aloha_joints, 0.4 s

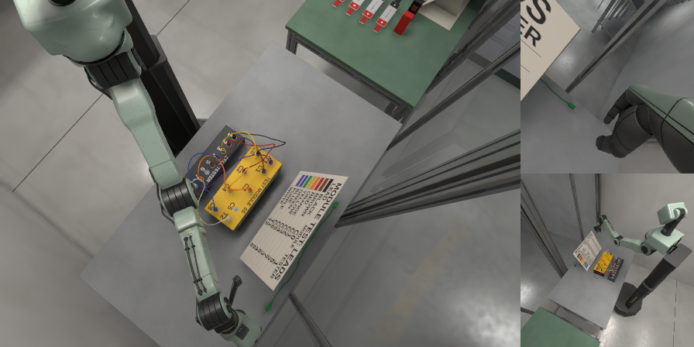R joints 4 53 62 5 -84 -32, 844 -39 208, -4 -25 -97, 90 41 -14, 16, tips 19 31 149, 21 80 150, 8 53 90, -14 48 80. Torso joints 698. Base. Camera 659 123 1289, -19 11 -98, 46 89 0
[0.073, 0.919, 1.076, 0.083, -1.465, -0.566, 0.14, 0.019, 0.031, 0.149, 0.021, 0.080, 0.150, 0.008, 0.053, 0.090, -0.014, 0.048, 0.080, 0.698, 0.000, 0.000, 0.000]

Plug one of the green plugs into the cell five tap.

[0.073, 0.921, 1.081, 0.083, -1.472, -0.565, 0.14, 0.020, 0.031, 0.149, 0.020, 0.080, 0.150, 0.008, 0.053, 0.089, -0.014, 0.048, 0.080, 0.655, 0.000, 0.000, 0.000]
